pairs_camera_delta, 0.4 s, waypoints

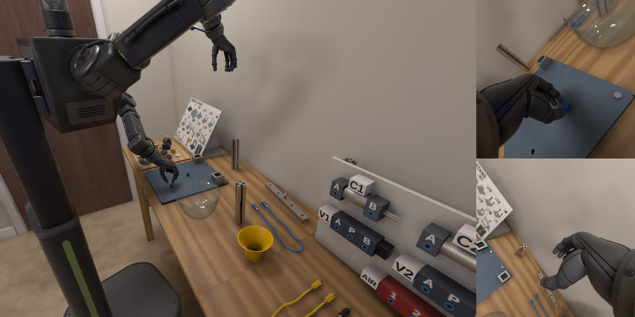R -61 -336 879, -7 92 38, 66 -24 71, 50, tips 13 7 105, 18 70 106, 3 70 105, -10 70 102, -23 76 91. L -301 96 1045, 2 92 40, -95 14 -27, 11, tips 12 -27 105, 20 -50 105, 5 -52 105, -9 -36 47, -18 -35 43. Base. Camera 590, 2 -90 -44

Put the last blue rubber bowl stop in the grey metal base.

R: position x=-8 y=+122 z=+16 rotation rx=-5.7 ry=-6.0 rz=+2.7 grip=-31 thumb thumb_x=+1 thumb_y=+25 thumb_z=-4 index index_x=+0 index_y=-15 index_z=-2 middle middle_x=+0 middle_y=-12 middle_z=-1 ring ring_x=+0 ring_y=-11 ring_z=+0 little little_x=+0 little_y=-15 little_z=+0 | L: position x=-38 y=-73 z=+48 rotation rx=+0.3 ry=+2.3 rz=+1.3 grip=+17 thumb thumb_x=+0 thumb_y=+8 thumb_z=+0 index index_x=+0 index_y=-10 index_z=+0 middle middle_x=+0 middle_y=-8 middle_z=+0 ring ring_x=+0 ring_y=+2 ring_z=+6 little little_x=+0 little_y=+2 little_z=+3 | base forward=+0 left=+0 turn_left=+0.0
